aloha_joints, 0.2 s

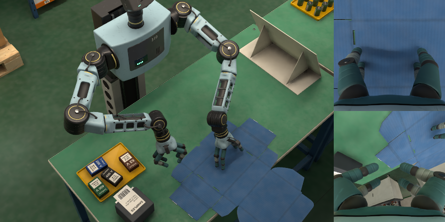R joints 93 55 -105 117 61 -67 9, 511 -199 952, 43 0 -90, 45 87 21, 37, tips 19 -27 111, 19 27 111, -19 27 111, -19 -27 111. L joints 75 15 -104 70 -125 59 -15, 597 64 823, 42 4 -91, 9 -100 0, 112, tips 19 67 131, 19 -66 131, -19 -67 131, -19 67 131. Torso joints 730. Base. Camera 1193 -799 2500, -46 39 -80, 66 76 -1
[1.302, 0.263, -1.813, 1.221, -2.177, 1.036, -0.257, 1.00, 0.019, 0.067, 0.131, 0.019, -0.066, 0.131, -0.019, -0.067, 0.131, -0.019, 0.067, 0.131, 1.615, 0.966, -1.831, 2.037, 1.071, -1.172, 0.155, 0.33, 0.019, -0.027, 0.111, 0.019, 0.027, 0.111, -0.019, 0.027, 0.111, -0.019, -0.027, 0.111, 0.730, 0.000, 0.000, 0.000]

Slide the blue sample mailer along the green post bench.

[1.304, 0.319, -1.830, 1.337, -2.217, 1.054, -0.194, 1.00, 0.019, 0.066, 0.131, 0.019, -0.066, 0.131, -0.019, -0.066, 0.131, -0.019, 0.065, 0.132, 1.615, 0.965, -1.830, 2.036, 1.072, -1.173, 0.155, 0.33, 0.019, -0.027, 0.112, 0.019, 0.027, 0.112, -0.019, 0.027, 0.112, -0.019, -0.027, 0.112, 0.730, 0.000, 0.000, 0.000]
